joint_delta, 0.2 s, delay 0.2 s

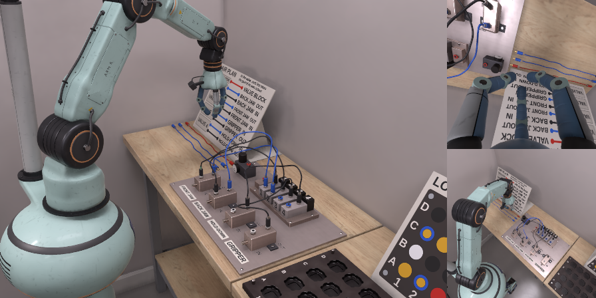R joints -15 27 90 0 58 -53, 516 142 213, 1 3 -100, 38 92 3, 22, tips 0 -19 147, 16 10 147, -16 10 147. Torso joints 318. Camera -279 -1015 755, 53 73 -44, 81 -59 -2

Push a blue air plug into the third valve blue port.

R485555515505426417500t500500500i500500500m500500500
